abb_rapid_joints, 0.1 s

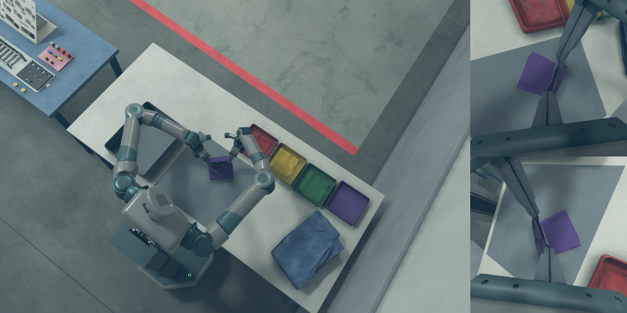R joints 93 13 -110 72 122 -85 -48, 587 -36 907, -44 4 -90, 88 20 -42, 2. L joints 81 40 -93 122 82 -60 67, 503 51 910, 2 -44 -90, -25 -87 42, 2. Torso joints 716. Base. Camera -34 -400 2976, 30 16 -94, 58 -81 5
T_ROB_R: MoveAbsJ [92.8,12.6,-110.3,72.1,122.0,-84.8,-48.3], vmax, fine, tool0;
T_ROB_R: g_MoveTo 1.8;
T_ROB_L: MoveAbsJ [80.6,40.2,-92.8,121.5,81.8,-60.3,66.5], vmax, fine, tool0;
T_ROB_L: g_MoveTo 1.8;
Set_torso [715.7];
Set_base [0.0,0.0,0.0];

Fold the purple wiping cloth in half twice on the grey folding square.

T_ROB_R: MoveAbsJ [92.3,9.2,-112.5,65.9,124.5,-86.4,-44.0], vmax, fine, tool0;
T_ROB_R: g_MoveTo 0.0;
T_ROB_L: MoveAbsJ [79.0,41.7,-92.0,119.0,84.3,-58.9,69.0], vmax, fine, tool0;
T_ROB_L: g_MoveTo 0.0;
Set_torso [713.9];
Set_base [-0.1,-0.1,0.0];
